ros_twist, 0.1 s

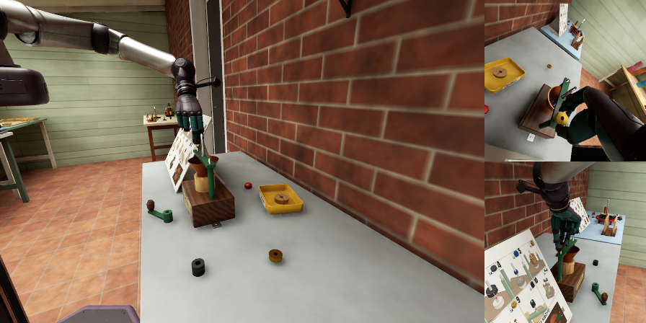R 467 -215 210, 0 0 -100, -47 -88 0, 22, tips 16 27 124, 24 64 126, 6 63 125, -10 43 56, -22 42 51. Base. Camera 98 -793 348, 67 68 -31, 71 -71 -2

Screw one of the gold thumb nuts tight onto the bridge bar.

twist: {linear: {x: -0.002, y: 0.002, z: -0.028}, angular: {x: 0.00, y: 0.00, z: 0.00}}
gripper: {position: 0.007}
thumb: {thumb_x: 0.000, thumb_y: 0.000, thumb_z: 0.000}
index: {index_x: 0.000, index_y: 0.000, index_z: 0.000}
middle: {middle_x: 0.000, middle_y: 0.000, middle_z: 0.000}
ring: {ring_x: 0.000, ring_y: 0.000, ring_z: 0.000}
little: {little_x: 0.000, little_y: 0.000, little_z: 0.000}
cmd_vel: {linear: {x: 0.000, y: 0.000}, angular: {z: 0.00}}
